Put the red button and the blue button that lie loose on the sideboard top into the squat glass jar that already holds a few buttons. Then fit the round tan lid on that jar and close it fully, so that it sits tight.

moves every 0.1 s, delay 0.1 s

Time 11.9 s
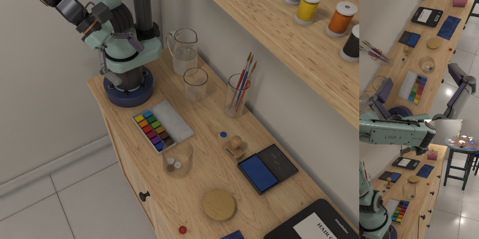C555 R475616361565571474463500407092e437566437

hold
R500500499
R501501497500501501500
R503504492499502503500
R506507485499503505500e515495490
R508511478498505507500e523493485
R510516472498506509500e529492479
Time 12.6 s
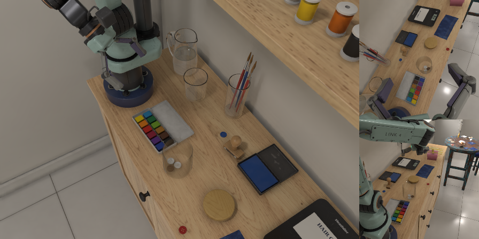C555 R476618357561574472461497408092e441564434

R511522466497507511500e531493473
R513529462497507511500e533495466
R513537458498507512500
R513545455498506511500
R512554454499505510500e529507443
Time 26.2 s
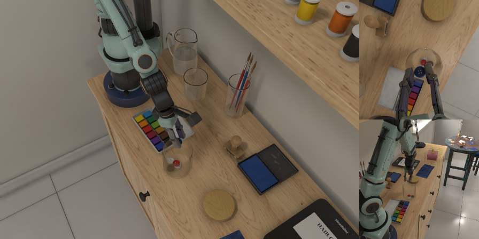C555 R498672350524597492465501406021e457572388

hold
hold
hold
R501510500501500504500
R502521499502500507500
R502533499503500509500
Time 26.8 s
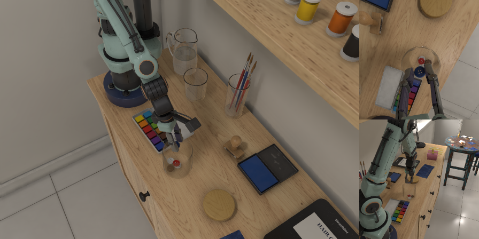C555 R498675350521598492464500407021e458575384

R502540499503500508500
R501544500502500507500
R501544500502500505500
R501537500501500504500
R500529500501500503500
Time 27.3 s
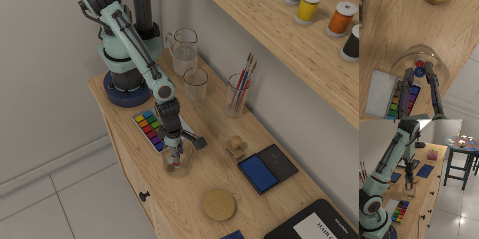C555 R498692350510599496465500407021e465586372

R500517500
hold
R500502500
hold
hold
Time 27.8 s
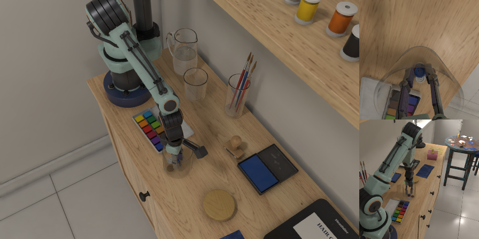C555 R498698350508600497465500407021e466589369

R500500500500500500515
R500500500500500500509
hold
hold
R500493500
R500482500
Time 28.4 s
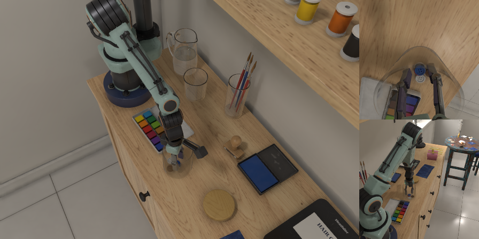C555 R498698350508600497465500407030e466589369

R500465500
R500450500
R503445496499501498500
R509450489497502493500
R516466480494504488500
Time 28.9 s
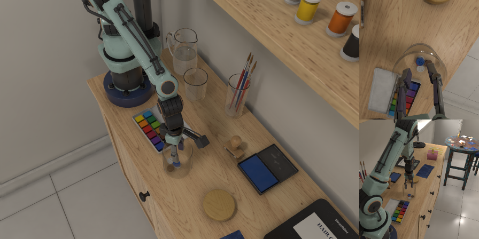C555 R499683349509600496464500407030e463580378

R521486474492505483500
R524501469491506481500
R526509468490506479500
R526511467490506479500
R526511467489506479500
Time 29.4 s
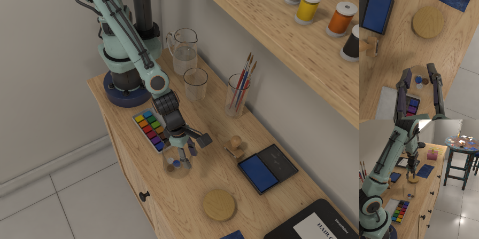C555 R507677339530594484458499409030e459579378

R526511468489506479500
R525511469490506480500
R521509473491506482500e491529476
R517507478493504486500
R511505486495503491500
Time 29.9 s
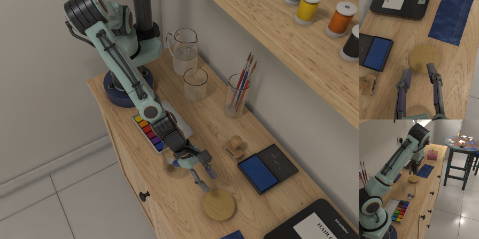C555 R519681324555576467449500414030e455592366

hold
hold
R501500500500500499500
hold
hold
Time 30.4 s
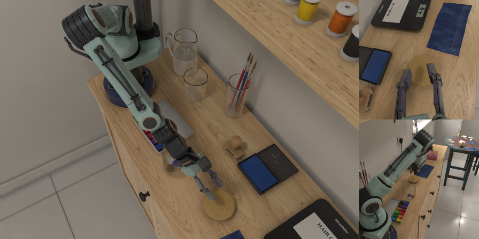C555 R521682322559572463447500415030e455594365

R503509498500500500540
R507517496500500500540
R510523494500500500540
R511525493500500500540
R510525493500500500538
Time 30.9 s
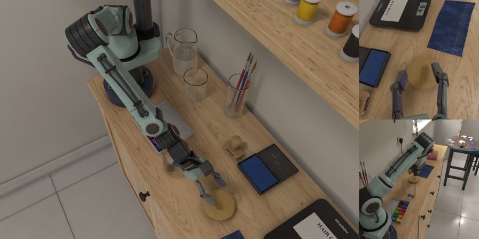C555 R523688320559572463447500415064e457600361

R509526494
R507525496
R504524498
R502521499
R501518500
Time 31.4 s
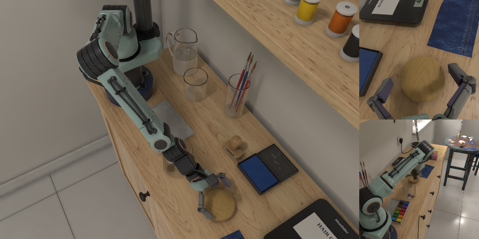C555 R526699318559572464447500415092e460610357

R500512500
hold
hold
hold
R500500500500500500478
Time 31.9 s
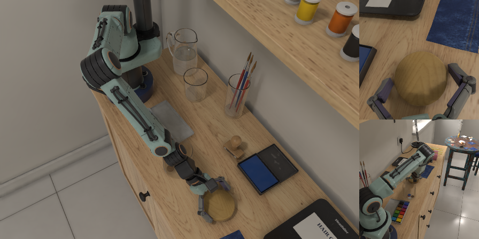C555 R526703318559572463447500415092e460612356

hold
hold
hold
hold
hold
R500498500
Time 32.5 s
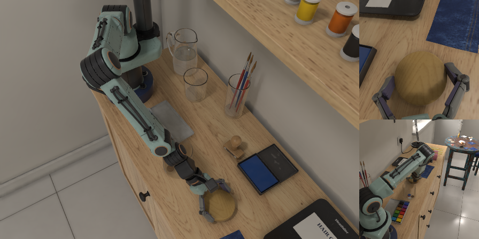C555 R526702318559572463447500415084e460612356

R500489500500499500500
R500476501500498500500
R497461504500497500500
R492451509500496500500
R483449519500495500500
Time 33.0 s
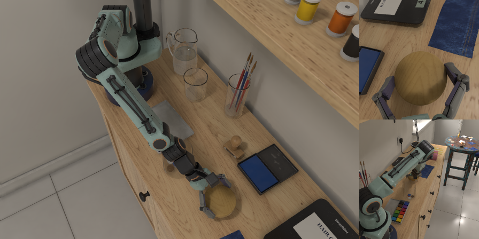C555 R526694319560572465449500414084e459607358

R475454528500494500500
R467463537500494500500
R463471542500494500500
R461476545500494500500
R460480546500494500500
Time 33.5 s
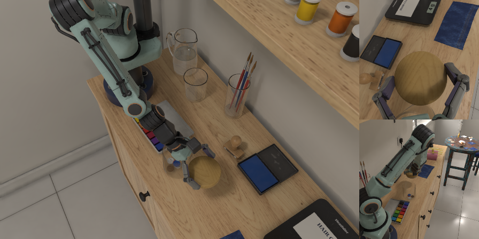C555 R512675335563572470457500410084e448585373

R461488544500494500500
R465497540501495500500
R475508528501495500500
R486515516
R495514506
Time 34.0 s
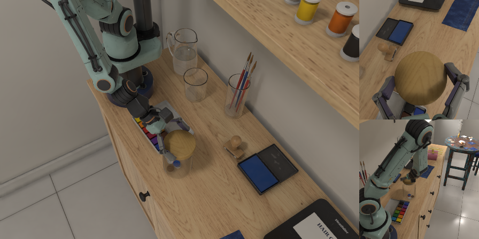C555 R499674349565572475463500407084e441578382

R499508502500499500500
R500503500
hold
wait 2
R499503500
R499506500
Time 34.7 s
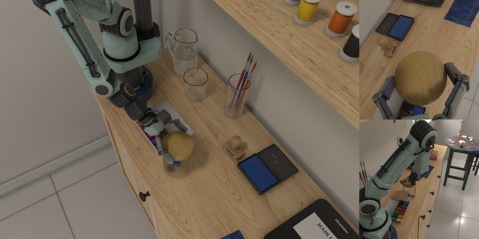C555 R499677350565572475465500406084e439581379

R499508500
R500509500
R500510500
R500511500
R500510500
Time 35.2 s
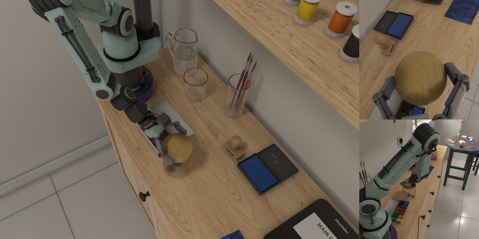C555 R498680350565572475465500406084e439584376

R500508500
hold
hold
hold
hold
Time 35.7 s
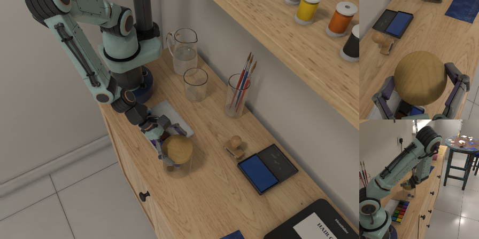C555 R499682350566571475465500406084e438586375

R500502500
R500499500
R500497500
R500495500
hold
hold
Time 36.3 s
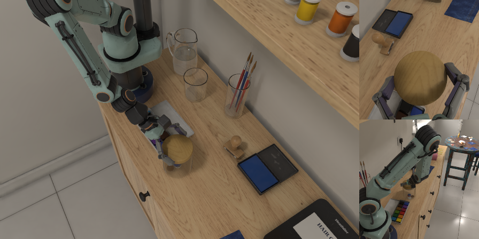C555 R498681350565572476465500406084e439585375

hold
hold
R500501500
R500503500
R500503500
R500502500
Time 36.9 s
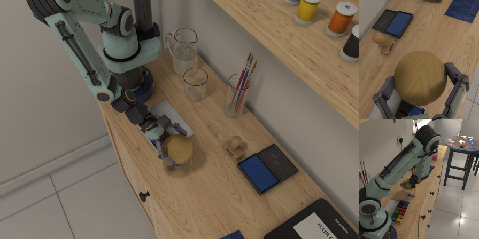C555 R499681350565572476465500406084e439585375

hold
hold
R500501500500500500514
hold
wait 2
R499498500
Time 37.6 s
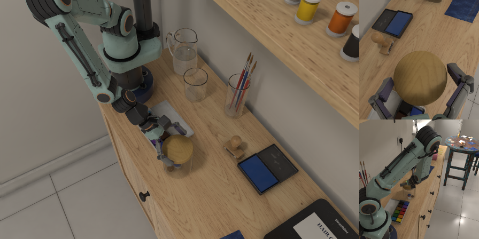C555 R499682350565572475465500406092e438586374

R499490501
R498479501
R493466503
R487458505
R480455508
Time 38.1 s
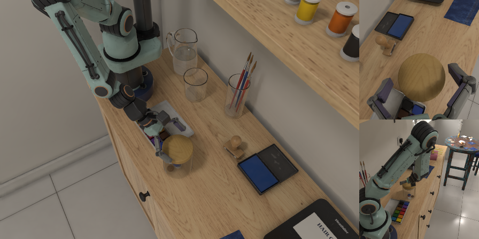C555 R498676350565572475465500406092e439580380

R476458510
R478467509
R483476507
R490487503
R495494501
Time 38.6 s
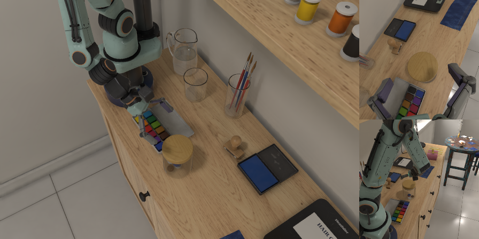C555 R489660353565572475465500406092e442568399

hold
hold
hold
hold
hold
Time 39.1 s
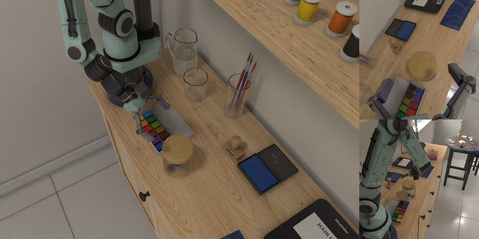C555 R488658354565572475465500406092e443567401

hold
hold
hold
hold
hold
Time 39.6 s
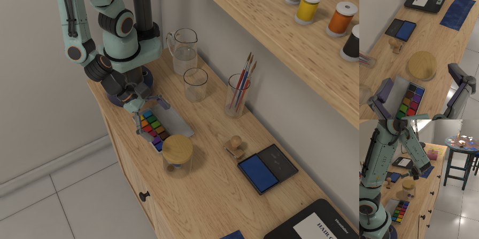C555 R488658354565572475465500406092e443567401

done
